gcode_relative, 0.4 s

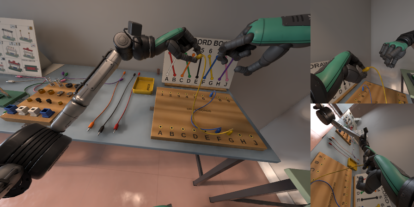R 438 -265 1053, 46 10 -88, 46 83 33, 13, tips 17 27 107, 17 67 108, 6 43 74, -10 40 66, -21 40 59. L 527 -217 1052, -36 -81 -47, -46 59 -66, 1, tips 15 -35 124, 16 -58 125, 7 -45 63, -10 -43 56, -22 -42 51. Base. Camera 216 -18 1162, 70 -18 -69, -19 -98 6

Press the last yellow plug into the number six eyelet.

T1 G91 G1 X28.8 Y27.4 Z30.7 A-4.7 B-8.8 C7.2 S13.1
T2 G91 G1 X0.0 Y0.0 Z0.0 A0.0 B0.0 C0.0 S0.0
